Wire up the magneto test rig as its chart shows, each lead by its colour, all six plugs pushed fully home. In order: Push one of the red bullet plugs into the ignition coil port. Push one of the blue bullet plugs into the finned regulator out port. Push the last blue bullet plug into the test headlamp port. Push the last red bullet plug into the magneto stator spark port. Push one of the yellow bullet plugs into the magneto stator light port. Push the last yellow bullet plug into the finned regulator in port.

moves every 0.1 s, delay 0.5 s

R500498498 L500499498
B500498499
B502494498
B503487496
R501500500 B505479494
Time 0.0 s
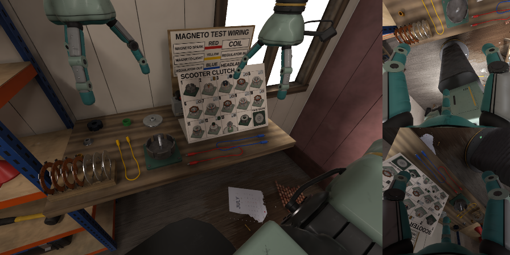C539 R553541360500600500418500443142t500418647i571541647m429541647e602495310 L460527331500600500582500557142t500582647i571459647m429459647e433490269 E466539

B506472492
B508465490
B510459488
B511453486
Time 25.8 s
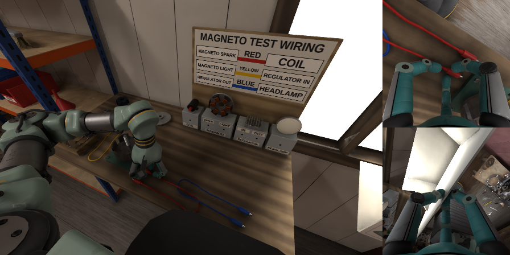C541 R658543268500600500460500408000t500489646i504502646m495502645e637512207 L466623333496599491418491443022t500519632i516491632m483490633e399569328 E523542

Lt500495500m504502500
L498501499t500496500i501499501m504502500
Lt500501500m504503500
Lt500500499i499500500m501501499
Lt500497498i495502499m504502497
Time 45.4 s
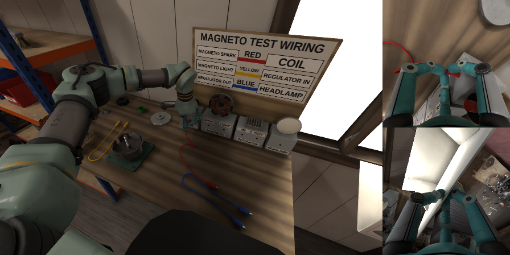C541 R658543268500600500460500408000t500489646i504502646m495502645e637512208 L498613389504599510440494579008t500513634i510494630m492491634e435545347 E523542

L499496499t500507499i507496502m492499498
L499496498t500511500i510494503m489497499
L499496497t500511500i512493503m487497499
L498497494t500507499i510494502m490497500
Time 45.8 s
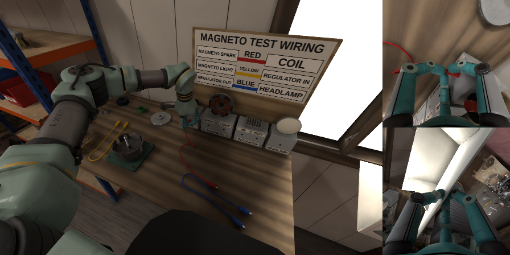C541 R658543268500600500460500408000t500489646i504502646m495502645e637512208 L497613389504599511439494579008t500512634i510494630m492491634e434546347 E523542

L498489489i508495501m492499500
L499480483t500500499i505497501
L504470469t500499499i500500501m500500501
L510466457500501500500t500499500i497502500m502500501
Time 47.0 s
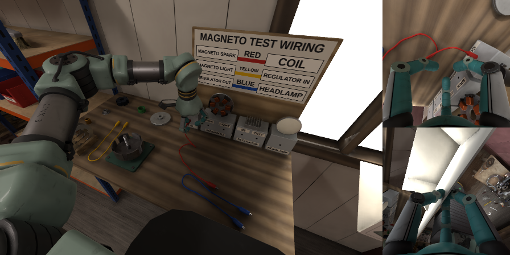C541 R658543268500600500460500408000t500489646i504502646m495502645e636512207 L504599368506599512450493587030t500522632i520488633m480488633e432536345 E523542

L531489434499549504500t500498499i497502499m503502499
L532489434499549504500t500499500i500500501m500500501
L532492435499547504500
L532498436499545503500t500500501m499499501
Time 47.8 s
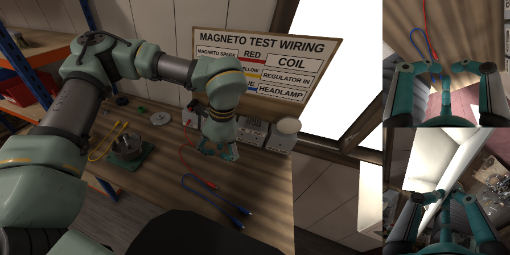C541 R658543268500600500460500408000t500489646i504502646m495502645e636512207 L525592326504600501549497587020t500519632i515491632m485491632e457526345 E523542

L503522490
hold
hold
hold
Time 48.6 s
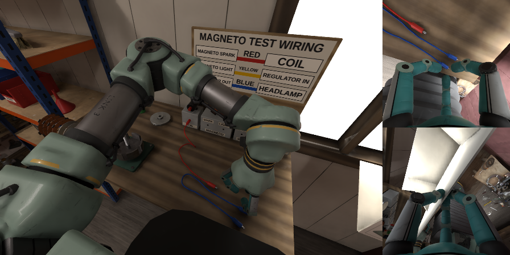C541 R658543268500600500460499408000t500489646i504502646m495502645e636512207 L536603304500600500588500548021t500519633i516491632m484490632e479530343 E523542

L502537499493500504500
L501538499494500503500
L500536499496500502500
L500529498498500501500
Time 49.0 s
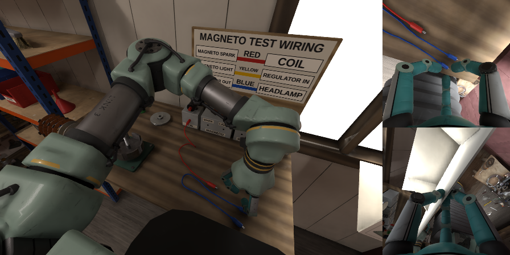C541 R658543268500600500460500408000t500489646i504502646m495502645e636512207 L536604304500600500588500548021t500519633i516491632m484490632e479532343 E523542

L499522499
L499512499
hold
hold
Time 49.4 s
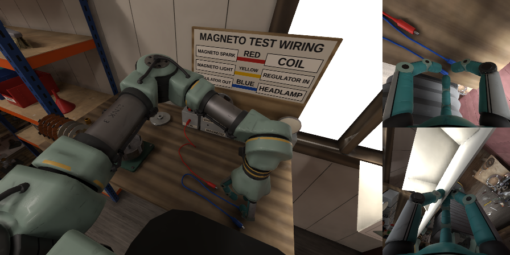C541 R658543268500600500460499408000t500489646i504502646m495502645e636512207 L537616304495600493587508548021t500519633i516491632m484490632e481542344 E523542

Li501500501
L499500499t500495500i497502501m504503500
hold
Lt500495500
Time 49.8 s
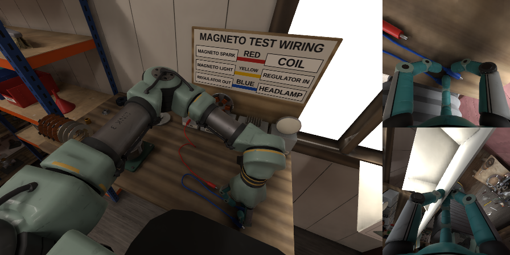C541 R658543268500600500460500408000t500489646i504502646m495502645e636512207 L537623303495599491587509548021t500519633i516491632m484490632e482546344 E523542

Lt500496500i502499501m504502500
Lt500499499i499501500m502501499
Lt500497498i496503498m505503497
L499499499i495504498
L499495499t500497498
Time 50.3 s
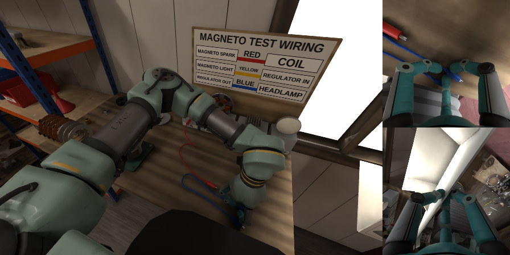C541 R658543268500600500460500408000t500489646i504502646m495502645e636512207 L537623304495600492587509548015t500515633i514491632m487492633e482546344 E523542

L499490500m504503497
L499483501
L499477503t500497498i498501499
L498473505
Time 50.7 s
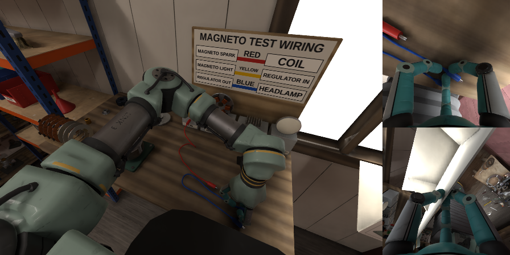C541 R658543268500600500460500408000t500489646i504502646m495502645e636512207 L537623303495600492587509548013t500514632i514492632m488493632e482546344 E523542

L498476506
hold
hold
hold
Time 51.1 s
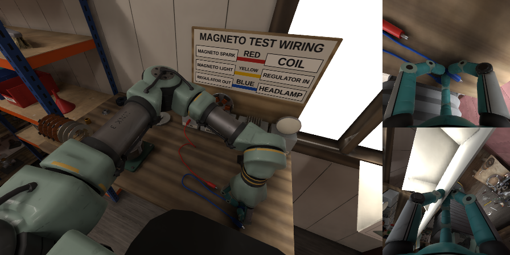C541 R658543268500600500460500408000t500489646i504502646m495502645e636512207 L537620304495600492587509548009t500513632i510495630m489492632e482543344 E523542

hold
L504485498500498500500
L509471497500495500500
L516453496500490499500
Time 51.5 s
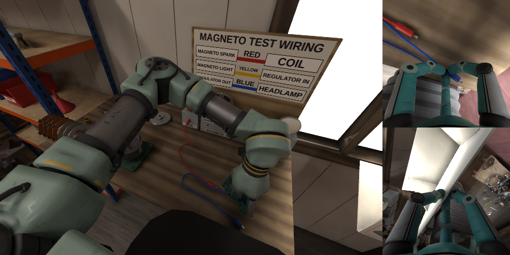C541 R658543268500600500460500408000t500489646i504502646m495502645e636512207 L537613305495600491587509548009t500513632i510495630m489492632e480539344 E523542

L520444496501485499500
L522436497501481499500
L522432498501478500500
L522431501501476500500
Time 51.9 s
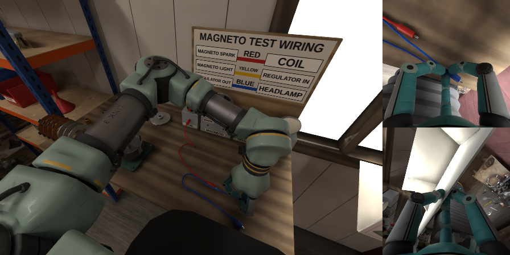C541 R658543268500600500460499408000t500489646i504502646m495502645e636512207 L538612305495599491587509549009t500513632i510495630m489492632e481537343 E523542

L522431505501474499500
L521431509502473499500
L519431513502472499500
L518433519502471500500
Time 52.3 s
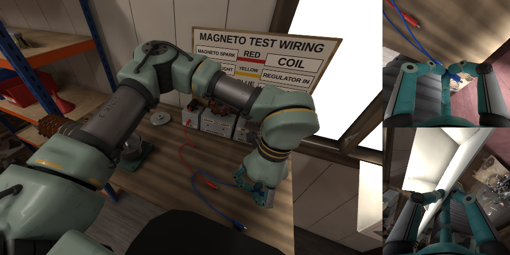C541 R658543268500600500460500408000t500489646i504502646m495502645e636512207 L545594305497600492578507563009t500513632i510495630m489492632e484526340 E523542

L517439525502470500500
L514464536502470500500
L510493544502470500500
L504526547502470500500
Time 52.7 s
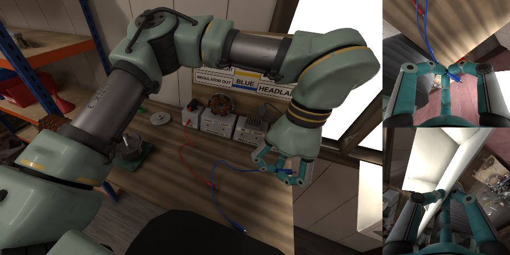C541 R658543268500600500460500408000t500489646i504502646m495502645e636512207 L552572307500600493557506582009t500513632i510495630m489492632e486512334 E523542

L499547544502470500500
L495559537502470500500
L493564531502471500500
L492565526502471500500
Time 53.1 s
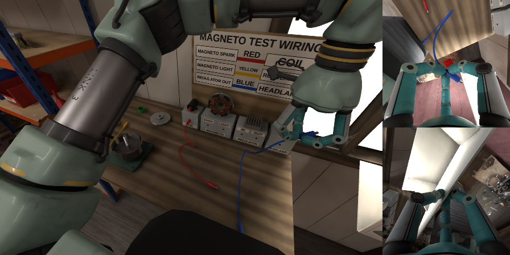C541 R658543268500600500460500408000t500489646i504502646m495502645e636512207 L558555316502600495526504596009t500513632i510495630m489492632e487504329 E523542

L491566522502472501500
L491568520502474501500
L492568519501475501500
L496566523501477501500
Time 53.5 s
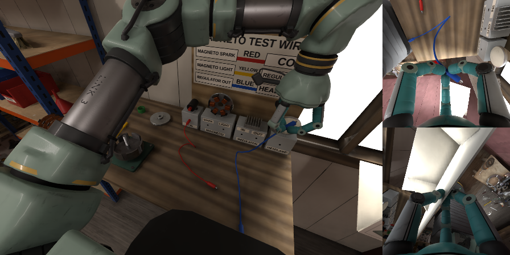C541 R658543268500600500460499408000t500489646i504502646m495502645e636512207 L558572331503600498489503599009t500513632i510495630m489492632e486515335 E523542

L500560528501479501500
L507547534501484500500
L511533535501489500500
L513518532
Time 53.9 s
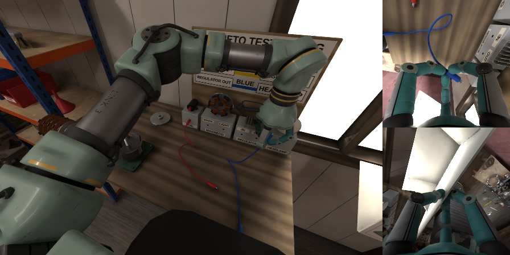C541 R658543268500600500460500408000t500489646i504502646m495502645e636512207 L556591338502600500463501593009t500513632i510495630m489492632e484529341 E523542

L510509525
L506503515
hold
hold
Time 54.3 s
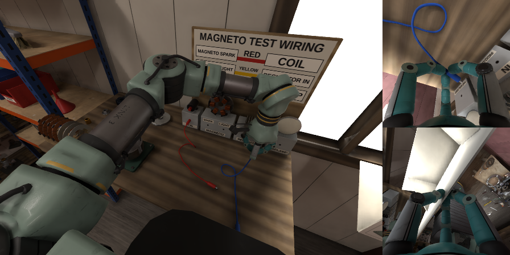C541 R658543268500600500460500408000t500489646i504502646m495502645e636512207 L558612349501600501442500581009t500513632i509495630m489492632e487541342 E523542

hold
hold
L500500501
L501502503
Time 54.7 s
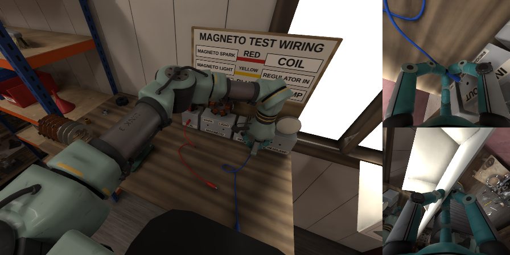C541 R658543268500600500460500408000t500489646i504502646m495502645e636512207 L561614355500600501440500580009t500513632i509495630m489492632e491544340 E523542

L502503504
L502503504
L502502505
L501500505
L501499505
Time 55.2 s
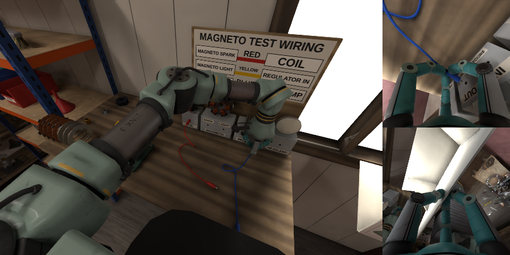C541 R658543268500600500460500408000t500489646i504502646m495502645e636512207 L561615356501600501440499580009t500513632i509495630m489492632e492544340 E523542

L500498504
L500495502502499499500
L500491501503499498500
L501487500505500498500
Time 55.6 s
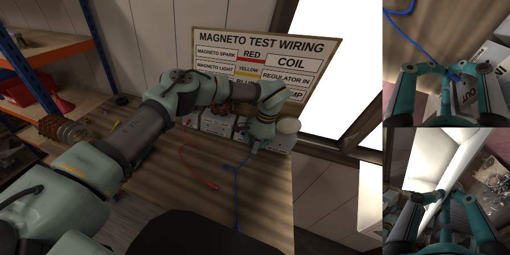C541 R658543268500600500460500408000t500489646i504502646m495502645e636512207 L562616357500600501440500580009t500513632i509495630m489492632e494546339 E523542

L501486500505500498500
hold
hold
L499496501
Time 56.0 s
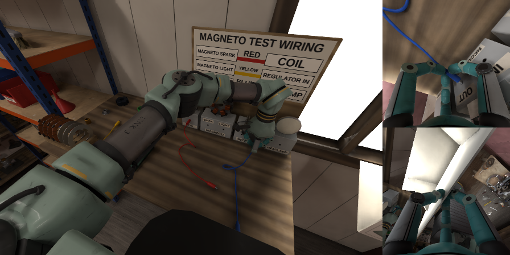C541 R658543268500600500460500408000t500489646i504502646m495502645e636512207 L563615359501600502440499580009t500513632i510495630m489492632e494545339 E523542

hold
hold
L499496501t500493496i496503498m507506494
Lt500490494i492505495m512509491
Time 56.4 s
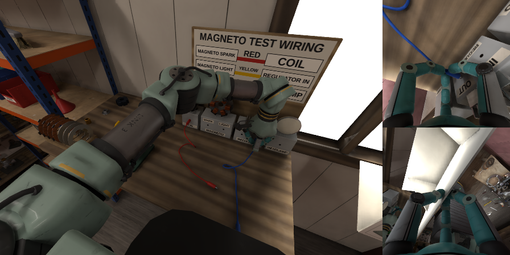C541 R658543268500600500460500408000t500489646i504502646m495502645e636512207 L563613359502600506440497580010t500514633i510494629m489492633e493543339 E523542

L499496502t500489493i490506494m513509490
L500497503t500489492m513510489
L501497504501500499500t500488492m513510489
L501498506502500499500
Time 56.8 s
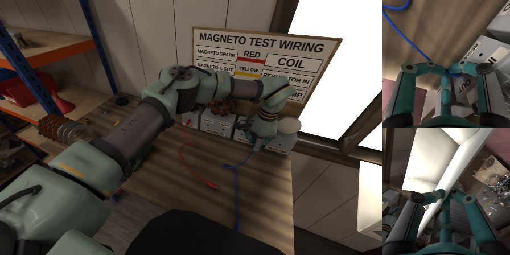C541 R658543268500600500460500408000t500489646i504502646m495502645e636512207 L563613358502600506440497580010t500514633i510494629m489492633e493543339 E523542

L502497507503500498500i490506494m512511489
L502497508505501498500
L503497508506501497500
L503497508507501497500
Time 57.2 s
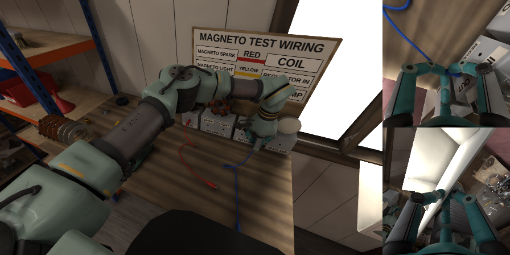C541 R658543268500600500460500408000t500489646i504502646m495502645e636512207 L563612359502600506440497580009t500514634i510494630m491491633e494543339 E523542

L502496508506501497500t500488491i489507493m513512488
L501496508505501498500
hold
L500495507
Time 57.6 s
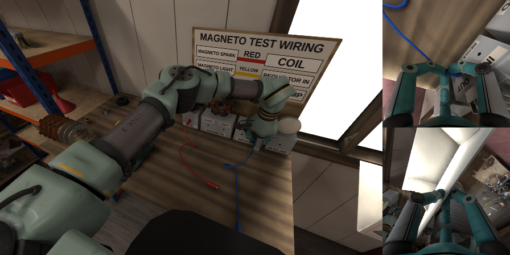C541 R658542268500600500460500408000t500489646i504502646m495502645e636512208 L564612360504600509439495579009t500513634i510494630m491490633e493543340 E523542

hold
hold
L499496504t500488491m513511488
L498496501t500491493i492505496m510509491
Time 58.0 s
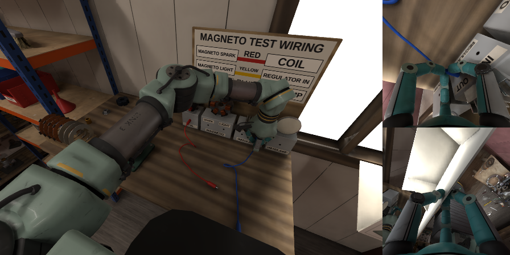C541 R658543268500600500460500408000t500489646i504502646m495502645e636512208 L564613361506599514438492578008t500513634i510494630m491490634e492543341 E523542

L497496499t500503497i503499500m498502496
L497496497t500509498i509495502m490498498
L497496497t500511499i511494503m489497499
L496495496t500511500i512493504m489497501
L494489492t500508500i510495503m495499501
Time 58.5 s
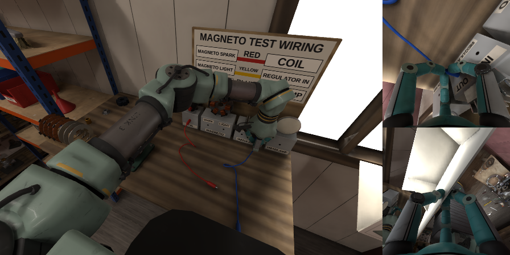C541 R658543268500600500460500408000t500489646i504502646m495502645e636512208 L564613361506599515438492578008t500513635i510494630m491490634e491543341 E523542

L492480485500501500500i507496502
L487471472499503500500t500501500i503498501
L482466461499509500500t500497500i498501500
L478467453499524501500
